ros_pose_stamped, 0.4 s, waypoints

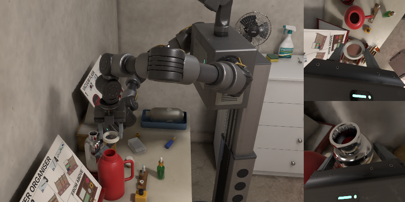R 622 70 1004, 77 27 -57, 34 -94 0, 110. L 535 282 1221, 0 0 -100, -100 9 0, 61. Base. Camera 525 1297 1955, -12 -86 -50, -99 13 1
right_pose: {position: {x: 0.6224, y: 0.0705, z: 1.0036}, orientation: {x: -0.873, y: -0.152, z: -0.457, w: 0.077}}
right_gripper: {position: 0.1098}
left_pose: {position: {x: 0.5352, y: 0.2818, z: 1.2213}, orientation: {x: -0.675, y: 0.738, z: -0.001, w: 0.001}}
left_gripper: {position: 0.0610}
base: {forward: 0.0000, left: 0.0000, turn_left: 0.000}

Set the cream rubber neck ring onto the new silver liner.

right_pose: {position: {x: 0.5131, y: 0.0183, z: 1.1008}, orientation: {x: -0.864, y: -0.197, z: -0.452, w: 0.102}}
left_pose: {position: {x: 0.5352, y: 0.2818, z: 1.2214}, orientation: {x: -0.675, y: 0.738, z: -0.001, w: 0.001}}
left_gripper: {position: 0.0551}
